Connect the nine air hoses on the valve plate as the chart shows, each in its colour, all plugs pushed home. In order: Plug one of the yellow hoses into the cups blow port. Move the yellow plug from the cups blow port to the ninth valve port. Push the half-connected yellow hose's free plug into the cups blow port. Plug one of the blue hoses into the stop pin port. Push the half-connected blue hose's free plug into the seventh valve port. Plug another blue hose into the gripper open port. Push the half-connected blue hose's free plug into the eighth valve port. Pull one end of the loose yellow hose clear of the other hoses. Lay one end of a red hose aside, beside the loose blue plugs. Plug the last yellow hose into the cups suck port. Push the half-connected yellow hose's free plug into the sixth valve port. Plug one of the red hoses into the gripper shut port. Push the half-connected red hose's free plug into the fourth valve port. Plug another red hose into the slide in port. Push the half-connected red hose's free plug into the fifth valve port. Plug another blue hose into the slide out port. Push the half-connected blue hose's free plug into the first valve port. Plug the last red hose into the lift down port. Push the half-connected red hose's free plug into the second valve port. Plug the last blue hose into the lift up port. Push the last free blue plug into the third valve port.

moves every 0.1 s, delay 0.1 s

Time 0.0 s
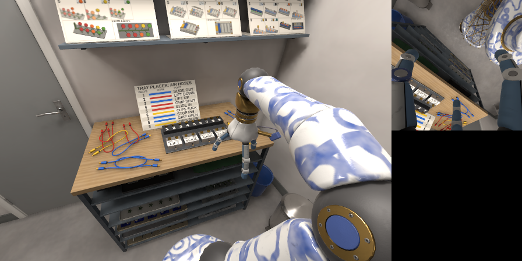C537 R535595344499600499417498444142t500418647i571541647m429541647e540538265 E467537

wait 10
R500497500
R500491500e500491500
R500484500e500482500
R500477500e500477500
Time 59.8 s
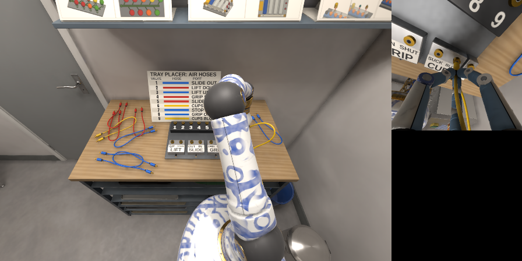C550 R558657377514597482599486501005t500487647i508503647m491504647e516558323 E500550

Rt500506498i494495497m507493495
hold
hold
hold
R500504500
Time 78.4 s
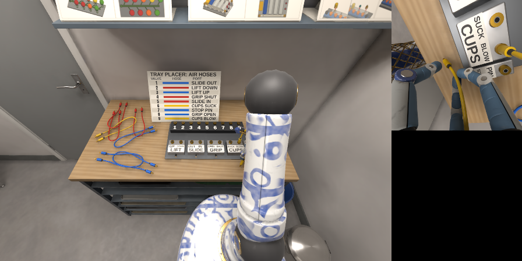C550 R562663354484598488574520564022t500461647i508505647m493504647e536547314 E500550

hold
R500500500
hold
Rt500509500
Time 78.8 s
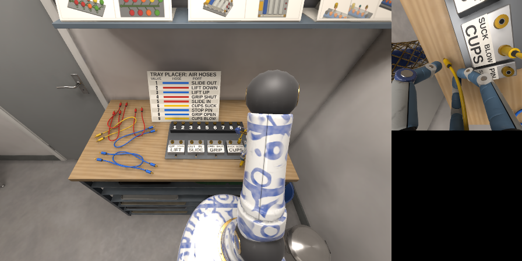C550 R562663354483598487574521564022t500461647i508505647m493504647e537547314 E500550

Rt500504503
Rt500504503
Rt500505502
Rt500509500
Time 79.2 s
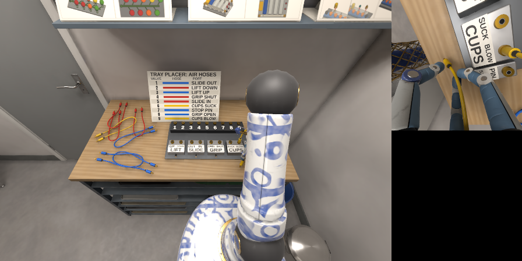C550 R562663354483598487574521564018t500467650i508505647m493504647e537547314 E500550

Rt500510499
Rt500510499
Rt500510498
Rt500510498
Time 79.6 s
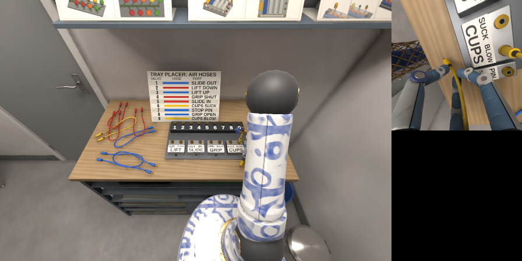C550 R562663354483598487574521564010t500479648i508505647m493504647e537547314 E500550

hold
Rt500504499
hold
hold
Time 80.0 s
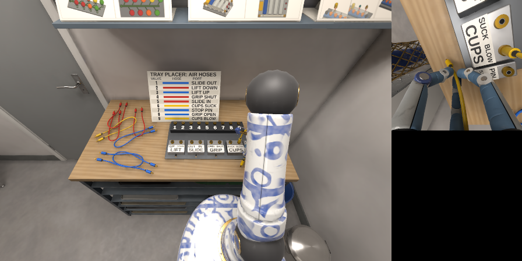C550 R562663354483598487574521564006t500485647i508505647m493504647e537547314 E500550

hold
hold
R496499495505499495500
R491497490510499489500
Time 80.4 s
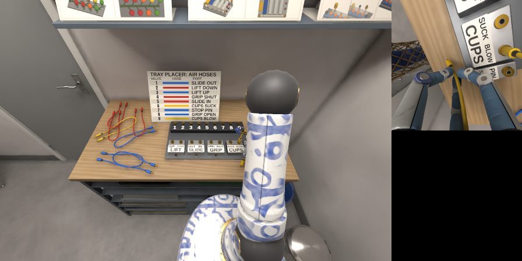C550 R561663353485598489574518565006t500485647i508505647m493505647e536546312 E500550

R489496487512498486500
R490497488511498486500
R491502490510498488500
R491507491508499490500
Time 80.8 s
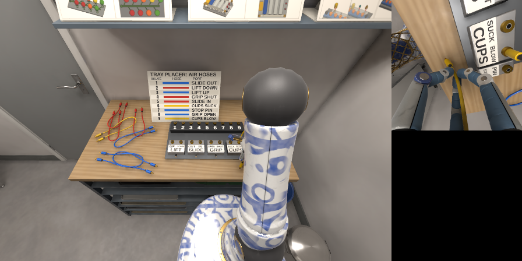C550 R558662349504600506573493568006t500485647i508505647m493505647e529538300 E500550

R494512494505500493500
R497514497
R500510499501500499500
hold
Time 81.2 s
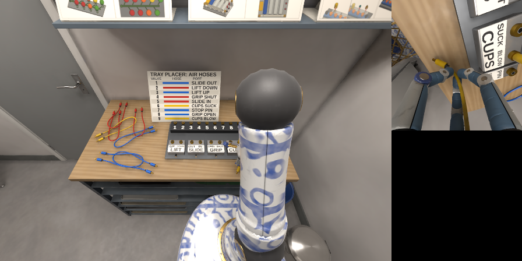C550 R556667347511599511573485567006t500485647i508506647m493505647e527539300 E500550

hold
hold
hold
R497494502496502505500
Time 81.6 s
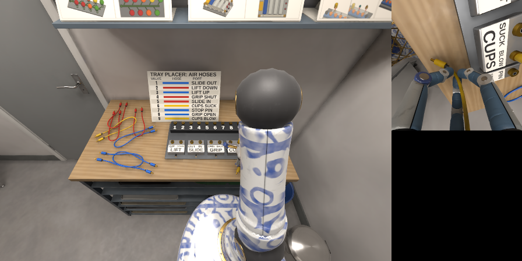C550 R556667347511599511572485567006t500485647i508506647m493505647e527539300 E500550

R495487504492504510500
R495483506490505512500
R496483506491504511500
R497489504494502507500
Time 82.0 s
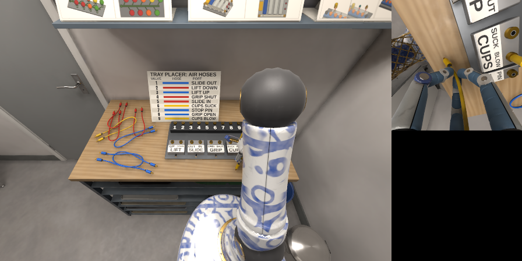C550 R554661349496600499577504563006t500485647i508505647m493505647e530539302 E500550

R499496502497501503500
hold
hold
Rt500505500
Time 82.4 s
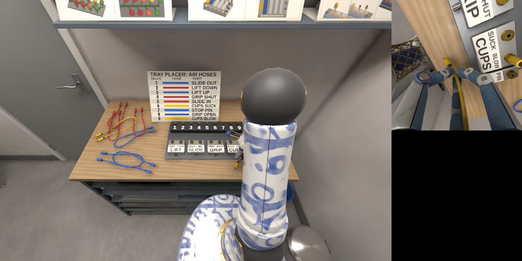C550 R554660350494600496578507562006t500485647i508505647m493505647e530539303 E500550

hold
hold
hold
hold
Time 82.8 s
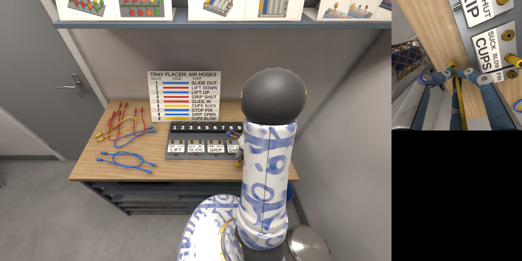C550 R554660350494600496578507562005t500488648i508506647m493505647e530540303 E500550

hold
hold
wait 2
R495488504503506496500
R490475508505512492500
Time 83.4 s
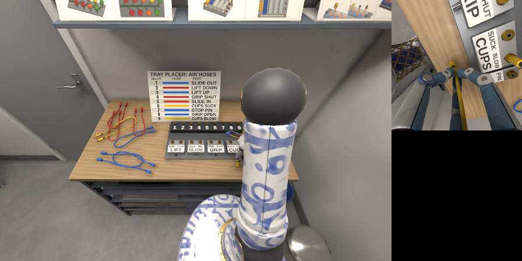C550 R553659350496600497580505560005t500488648i508506647m493505647e529539300 E500550

R487469508506515490500e483488469
R488472508506515490500
R493483506504510494500
hold
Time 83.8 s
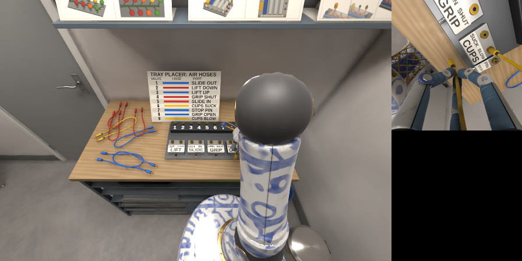C550 R549648354508600505590490544005t500488648i508506647m493505647e525534290 E500550

hold
R500500500
hold
R499499503500501499500
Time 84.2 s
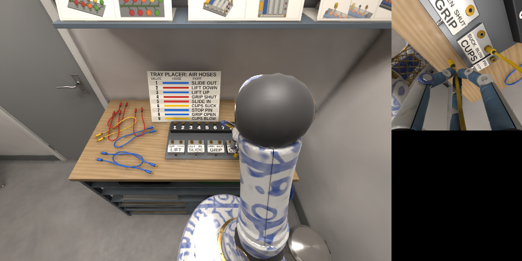C550 R549648354508600505590490543005t500488648i508506647m493505647e524534290 E500550

R494495518500507498500
R489490534500515497500
R488488542500519497500
R491488543500519496500
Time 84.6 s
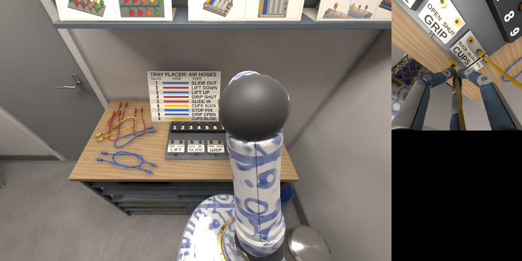C550 R546644365513599503596487526005t500488648i508506647m493505647e517539297 E500550

R498490543501520496500
R504492544502520496500
R512495544502520496500
R519498543502520495500
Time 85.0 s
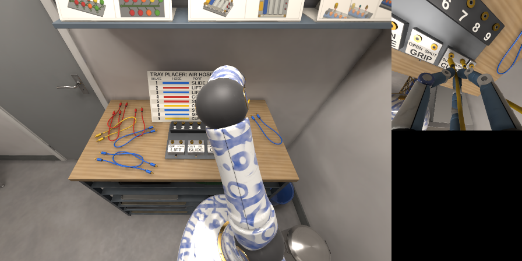C550 R548641383519598499598481498005t500488648i508506647m493505647e511550312 E500550

R522500541503520495500
R523501540503519495500
R524500539504519495500
R524500539504518495500
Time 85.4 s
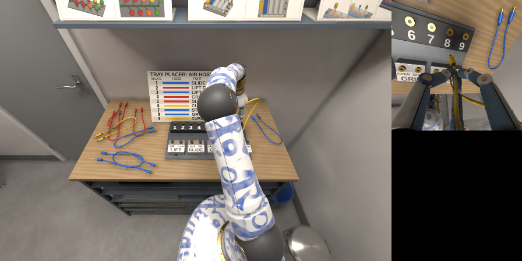C550 R558641400525597495591474469005t500488648i508505647m492505647e514565327 E500550

R519500532504515496500
R514501523503511497500
R507500511
hold
